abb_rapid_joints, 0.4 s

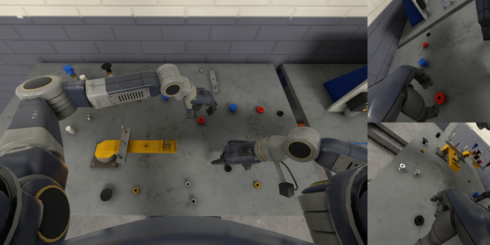R joints 88 83 -125 132 86 -40 -44, 243 -161 40, 0 0 -100, 17 99 0, 71, tips 15 -12 123, 15 104 124, 6 43 74, -10 40 66, -22 39 60. L joints 21 73 -94 92 71 -50 3, 441 -73 62, 0 0 -100, -34 94 0, 44, tips 15 -17 124, 24 -76 126, 7 -76 125, -10 -40 66, -21 -39 59. Torso joints 605. Base. Head 0 60. Camera 100 -1 590, 50 0 -87, 0 -100 0
T_ROB_R: MoveAbsJ [87.8,83.1,-125.1,132.3,86.2,-39.6,-44.3], vmax, fine, tool0;
T_ROB_R: g_MoveTo 70.9;
T_ROB_R: Set_thumb [14.8,-12.2,122.8];
T_ROB_R: Set_index [15.0,104.0,124.2];
T_ROB_R: Set_middle [6.1,43.5,74.4];
T_ROB_R: Set_ring [-10.3,39.9,66.4];
T_ROB_R: Set_little [-21.8,38.9,59.7];
T_ROB_L: MoveAbsJ [20.8,73.3,-94.0,92.3,70.9,-49.8,3.2], vmax, fine, tool0;
T_ROB_L: g_MoveTo 44.1;
T_ROB_L: Set_thumb [15.2,-17.2,123.9];
T_ROB_L: Set_index [23.8,-76.3,125.6];
T_ROB_L: Set_middle [6.7,-76.3,124.8];
T_ROB_L: Set_ring [-10.0,-40.4,66.3];
T_ROB_L: Set_little [-21.0,-39.1,59.4];
Set_torso [605.4];
Set_base [0.0,0.0,0.0];
Set_head [0.0,60.1];

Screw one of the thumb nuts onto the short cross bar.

T_ROB_R: MoveAbsJ [87.8,82.7,-125.7,131.9,85.6,-39.3,-44.4], vmax, fine, tool0;
T_ROB_R: g_MoveTo 47.8;
T_ROB_R: Set_thumb [14.7,4.7,122.4];
T_ROB_R: Set_index [15.1,90.5,125.2];
T_ROB_R: Set_middle [6.0,43.6,74.6];
T_ROB_R: Set_ring [-10.3,39.9,66.3];
T_ROB_R: Set_little [-21.5,38.8,59.7];
T_ROB_L: MoveAbsJ [20.5,70.8,-95.4,90.4,69.1,-48.0,2.2], vmax, fine, tool0;
T_ROB_L: g_MoveTo 44.3;
T_ROB_L: Set_thumb [15.3,-16.9,124.0];
T_ROB_L: Set_index [23.7,-76.0,124.9];
T_ROB_L: Set_middle [6.8,-76.5,124.9];
T_ROB_L: Set_ring [-10.2,-40.5,65.8];
T_ROB_L: Set_little [-21.4,-39.1,59.0];
Set_base [-0.1,0.0,0.0];
